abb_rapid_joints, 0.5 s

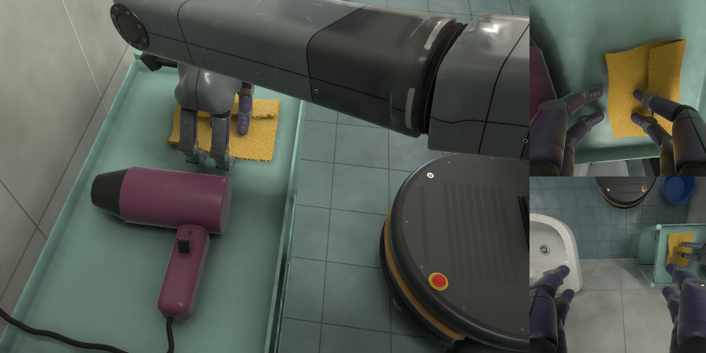R joints 112 30 -93 85 109 -100 -34, 680 -91 1123, 0 0 -100, 0 100 0, 151, tips 22 -87 176, 22 87 176, -22 87 176, -22 -87 176. L joints 87 50 -99 77 -88 79 -70, 673 255 825, 0 -2 -100, -12 -99 2, 47, tips 22 33 176, 22 -34 176, -22 -32 176, -22 32 176. Torso joints 576. Camera 538 698 1356, 9 -58 -81, -99 -15 -1
T_ROB_R: MoveAbsJ [112.2,30.1,-92.8,85.3,108.6,-99.8,-33.6], vmax, fine, tool0;
T_ROB_R: g_MoveTo 151.3;
T_ROB_R: Set_thumb [22.1,-87.4,176.0];
T_ROB_R: Set_index [22.1,87.2,176.1];
T_ROB_R: Set_middle [-22.1,87.2,176.1];
T_ROB_R: Set_ring [-22.1,-87.2,176.1];
T_ROB_L: MoveAbsJ [87.5,49.8,-99.1,77.1,-88.1,78.5,-69.9], vmax, fine, tool0;
T_ROB_L: g_MoveTo 47.3;
T_ROB_L: Set_thumb [21.8,32.9,175.6];
T_ROB_L: Set_index [22.1,-33.6,176.3];
T_ROB_L: Set_middle [-22.1,-32.5,176.2];
T_ROB_L: Set_ring [-22.1,32.5,175.8];
Set_torso [576.3];

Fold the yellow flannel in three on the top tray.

T_ROB_R: MoveAbsJ [112.1,29.9,-92.8,85.0,108.6,-99.8,-33.7], vmax, fine, tool0;
T_ROB_L: MoveAbsJ [87.0,49.7,-99.2,76.7,-88.3,77.9,-70.1], vmax, fine, tool0;
T_ROB_L: g_MoveTo 46.3;
T_ROB_L: Set_thumb [21.8,33.4,175.6];
T_ROB_L: Set_index [22.1,-33.0,176.3];
T_ROB_L: Set_middle [-22.1,-32.1,176.1];
T_ROB_L: Set_ring [-22.1,32.0,175.9];
